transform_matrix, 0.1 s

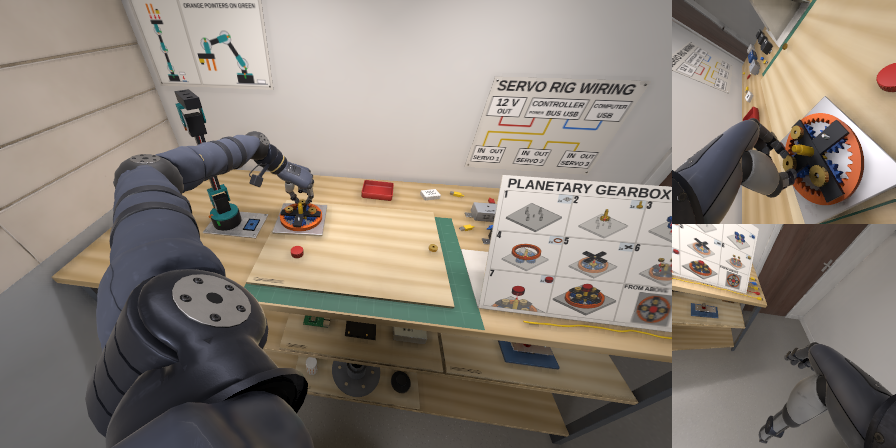R 388 -434 268, 0 0 -100, 100 0 0, 96, tips 15 -12 123, 21 106 124, 4 106 125, -13 107 122, -28 104 102. L 451 681 60, 16 20 -97, -74 67 1, 9, tips 15 -30 124, 15 -61 125, 6 -45 62, -10 -42 56, -22 -42 51. Base. Head 52 40. Camera 103 67 546, 47 60 -64, 79 -62 0
right matrix: 0.000 1.000 0.000 0.388 1.000 0.000 0.001 -0.434 0.001 0.000 -1.000 0.268; gripper: 0.096; thumb: 0.015 -0.012 0.123; index: 0.021 0.106 0.124; middle: 0.004 0.106 0.125; ring: -0.013 0.107 0.122; little: -0.028 0.104 0.102
left matrix: -0.649 -0.743 0.163 0.451 -0.716 0.669 0.198 0.681 -0.256 0.012 -0.967 0.060; gripper: 0.009; thumb: 0.015 -0.030 0.124; index: 0.015 -0.061 0.125; middle: 0.006 -0.045 0.062; ring: -0.010 -0.042 0.056; little: -0.022 -0.042 0.051
base: 0.000 0.000 0.000
head: 0.905 0.696

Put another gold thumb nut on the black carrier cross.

right matrix: 0.000 1.000 0.000 0.388 1.000 0.000 0.000 -0.434 0.000 0.000 -1.000 0.268
left matrix: -0.650 -0.742 0.164 0.451 -0.716 0.670 0.197 0.680 -0.256 0.010 -0.967 0.059; gripper: 0.000; thumb: 0.016 -0.032 0.124; index: 0.016 -0.059 0.125; ring: -0.010 -0.043 0.056
